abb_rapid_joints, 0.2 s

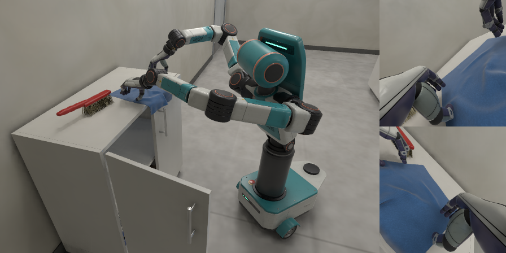R joints 60 125 -26 117 95 -64 49, 460 -513 843, 0 0 -100, 82 -57 0, 47, tips 15 16 122, 21 79 123, 4 79 123, -12 79 120, -27 81 107. L joints 128 -15 -91 57 86 -35 22, 650 -371 824, 20 -35 -91, -46 79 -40, 45, tips 16 -19 120, 21 -79 123, 4 -79 123, -12 -79 120, -28 -81 107. Torso joints 59. Camera 909 729 1350, -39 -75 -54, -89 46 0
T_ROB_R: MoveAbsJ [60.1,125.4,-26.2,116.9,94.7,-64.2,48.8], vmax, fine, tool0;
T_ROB_R: g_MoveTo 47.3;
T_ROB_R: Set_thumb [14.8,16.5,121.7];
T_ROB_R: Set_index [20.9,78.6,123.3];
T_ROB_R: Set_middle [4.1,79.0,122.8];
T_ROB_R: Set_ring [-12.2,79.0,119.8];
T_ROB_R: Set_little [-27.4,80.6,106.6];
T_ROB_L: MoveAbsJ [128.0,-14.8,-91.1,57.1,85.6,-34.8,21.8], vmax, fine, tool0;
T_ROB_L: g_MoveTo 45.1;
T_ROB_L: Set_thumb [16.2,-18.8,119.9];
T_ROB_L: Set_index [21.1,-79.0,123.1];
T_ROB_L: Set_middle [4.1,-78.9,122.8];
T_ROB_L: Set_ring [-12.4,-79.5,119.7];
T_ROB_L: Set_little [-27.9,-81.3,106.5];
Set_torso [58.7];

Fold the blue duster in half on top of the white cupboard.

T_ROB_R: MoveAbsJ [57.3,126.3,-25.2,118.8,92.0,-64.7,57.1], vmax, fine, tool0;
T_ROB_R: g_MoveTo 47.4;
T_ROB_R: Set_thumb [14.9,16.5,121.6];
T_ROB_R: Set_index [20.9,78.7,123.3];
T_ROB_R: Set_ring [-12.2,79.2,119.8];
T_ROB_R: Set_little [-27.3,80.8,106.8];
T_ROB_L: MoveAbsJ [128.0,-14.8,-91.1,57.1,85.5,-34.7,21.9], vmax, fine, tool0;
T_ROB_L: g_MoveTo 46.7;
T_ROB_L: Set_thumb [15.3,-17.8,119.9];
T_ROB_L: Set_middle [4.1,-79.0,122.8];
T_ROB_L: Set_ring [-12.4,-79.1,119.7];
T_ROB_L: Set_little [-28.0,-81.2,106.2];
